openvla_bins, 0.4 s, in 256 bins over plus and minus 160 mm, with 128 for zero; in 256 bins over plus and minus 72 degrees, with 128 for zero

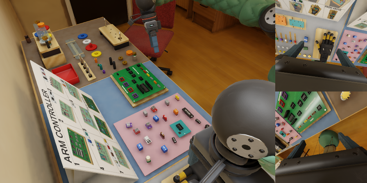R 80 -209 939, 22 89 41, -6 -41 91, 110. L 142 177 371, 6 70 71, -46 -61 65, 110. Camera 628, -6 -70 -71

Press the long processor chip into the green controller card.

135 168 105 126 125 123 255 128 128 128 128 128 128 255
